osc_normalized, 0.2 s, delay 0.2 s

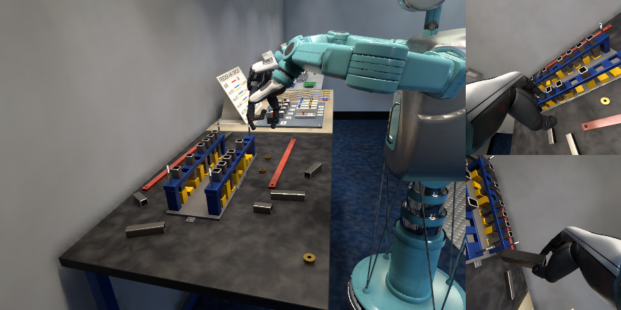R 644 -4 274, 48 -20 -85, 78 54 32, 10, tips 15 28 124, 16 62 125, 7 45 63. L 517 298 223, 0 0 -100, -94 -34 0, 28, tips 15 -17 124, 15 -76 125, 6 -44 74. Base. Camera 255 1126 502, 38 -84 -39, -92 -37 -8

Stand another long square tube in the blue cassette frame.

[0.000, 0.000, 0.000, 0.000, 0.000, 0.000, 1.00, 0.000, 0.000, 0.000, 0.000, 0.000, 0.000, 0.000, 0.000, 0.000, 0.000, 0.000, 0.000, 0.000, 0.000, 0.000, 0.42, 0.000, 0.000, 0.000, 0.000, 0.000, 0.000, 0.000, 0.000, 0.000, -0.020, 0.344, -0.113]
